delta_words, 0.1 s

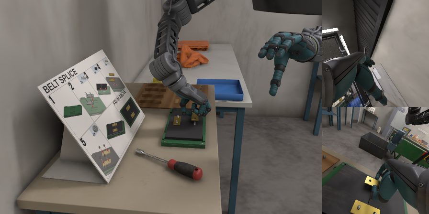R 112 442 937, 1 99 13, 98 1 -18, 10, tips 17 29 107, 18 63 109, 7 45 63, -10 43 55. L 224 179 588, -54 57 -61, 38 82 42, 96, tips 15 12 123, 21 -106 124, 4 -106 125, -13 -107 122. Base. Camera 479, -1 39 92, 100 2 0

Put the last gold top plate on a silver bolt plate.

R down 3 away 1 cw 1 tipright 1 close 10t500509495i501489495m500500501r500500500 L right 0t500500500i500500500m500500500 B500500500
